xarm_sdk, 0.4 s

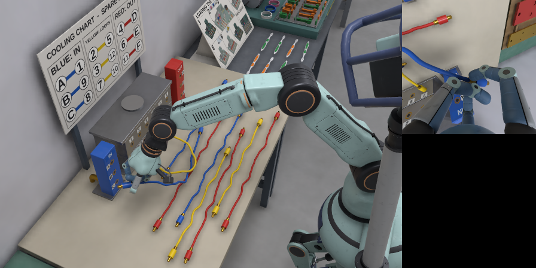R 584 320 1030, 31 31 -90, 64 63 44, 16, tips 0 28 101, 10 3 128, -9 2 128. Base. Camera 89 896 2014, 30 -63 -72, -91 -42 -1
arm.set_servo_cartesian([584.3, 320.1, 1030.2, 153.8, -0.2, 134.6])
arm.set_gripper_position(97)
arm.move_thumb(0.0, 28.4, 101.3)
arm.move_index(10.1, 2.7, 128.2)
arm.move_middle(-9.2, 2.2, 127.8)
base.move(0.0, 0.0, 0.0)

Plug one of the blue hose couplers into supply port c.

arm.set_servo_cartesian([595.6, 278.2, 1016.1, 155.6, -0.3, 108.9])
arm.set_gripper_position(78)
arm.move_thumb(0.0, 28.3, 101.4)
arm.move_index(-7.6, 1.8, 115.9)
arm.move_middle(8.3, 2.2, 115.5)
